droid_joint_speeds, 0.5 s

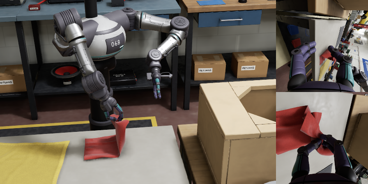R joints 139 26 -12 100 31 -30 -102, 373 -275 1010, 30 33 -90, 60 67 44, 0, tips 0 -6 95, 8 1 95, -8 2 95. L joints 84 33 70 122 14 45 80, 351 -17 992, 59 -59 -55, 38 -39 84, 23, tips 0 18 96, 8 -17 96, -8 -17 97. Torso joints 404. Camera 1204 -1132 1760, -57 67 -47, 77 64 -2

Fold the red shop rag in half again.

[0.06, 1.11, 0.07, -0.02, -0.15, 0.03, -0.71, 1.00, 0.000, 0.000, 0.000, 0.000, 0.000, 0.000, 0.000, 0.000, 0.000, 0.00, 0.00, 0.00, 0.00, 0.00, 0.00, 0.00, 0.72, 0.000, 0.000, 0.000, 0.000, 0.000, 0.000, 0.000, 0.000, 0.000, 0.000]
